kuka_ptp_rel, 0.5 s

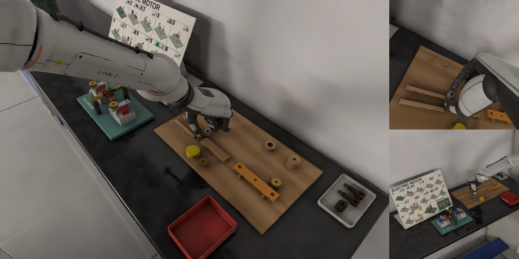R joints 8 26 104 -58 25 66, 712 -142 30, 3 -2 -100, 81 -59 4, 15, tips 21 40 177, 21 92 178, 9 62 106, -14 57 94, -30 56 85. Torso joints 530. Base. Camera 216 -368 606, 60 33 -73, 47 -88 -1

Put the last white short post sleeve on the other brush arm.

PTP_REL {A1 -0.10, A2 0.03, A3 0.12, A4 -1.33, A5 0.10, A6 1.72}
GRIP(0.0)
SET_thumb({thumb_x -0.6, thumb_y 6.6, thumb_z 0.6})
SET_index({index_x 0.8, index_y -9.7, index_z 0.2})
